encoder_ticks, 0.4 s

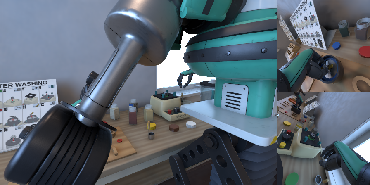R joints -61 139 14 77 -148 -45 -119, 539 -271 150, 12 24 -96, 42 87 26, 10, tips 15 35 124, 21 59 125, 4 60 125, -12 60 122, -27 62 109. L joints -18 38 6 125 3 -88 69, 363 403 76, 1 1 -100, -58 -81 -1, 4, tips 15 -33 124, 16 -58 125, 7 -45 62, -10 -43 56, -22 -41 51. Torso joints 338. Base. Camera -214 372 343, 90 -36 -24, -38 -92 -3
1349,3633,2210,2926,365,1533,690,10,15,35,124,21,59,125,4,60,125,-12,60,122,-27,62,109,1849,2481,2115,3470,2087,1047,2828,4,15,-33,124,16,-58,125,7,-45,62,-10,-43,56,-22,-41,51,338,0,0,2048

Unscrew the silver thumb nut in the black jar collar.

1348,3634,2210,2925,365,1533,690,10,15,35,124,21,59,125,4,59,125,-12,60,122,-27,61,109,1940,2419,2065,3428,2000,907,2932,0,17,-46,120,19,-44,120,7,-45,62,-10,-43,56,-21,-41,51,338,0,0,2048
